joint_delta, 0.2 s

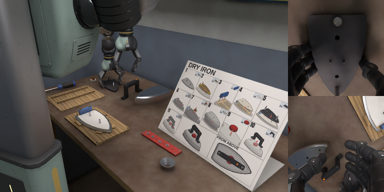R joints 113 24 -113 125 -68 9 65, 405 -87 204, 0 0 -100, -56 83 0, 31, tips 0 -25 145, 23 24 147, 0 24 146, -23 24 147. L joints 88 11 -126 62 -56 15 -86, 624 139 17, -1 0 -100, 62 -79 -1, 80, tips 0 51 145, 23 -50 147, 0 -47 147, -23 -41 147. Torso joints 784. Base. Camera -493 -552 550, 83 36 -43, 39 -92 -1

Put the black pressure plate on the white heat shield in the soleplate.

R491490501485509482495501t500499500i500500500m500500500r500500500 L499501499501503498499485t500495500i500503501m500502500r500502500 B500500500
